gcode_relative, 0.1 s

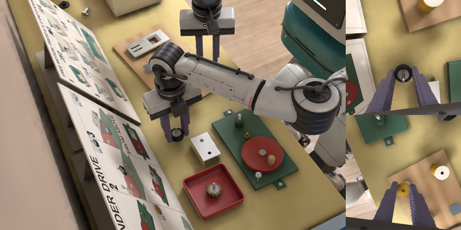R 379 -90 99, 0 0 -100, 87 -49 0, 25. L 539 28 35, 0 0 -100, -100 4 0, 35. Base. Camera 776 627 931, -22 -58 -79, -89 45 -8

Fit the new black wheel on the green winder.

T1 G91 G1 X0.0 Y0.0 Z0.0 A0.0 B0.0 C0.0 S0.1
T2 G91 G1 X-9.8 Y4.7 Z15.8 A0.0 B0.0 C0.0 S24.8
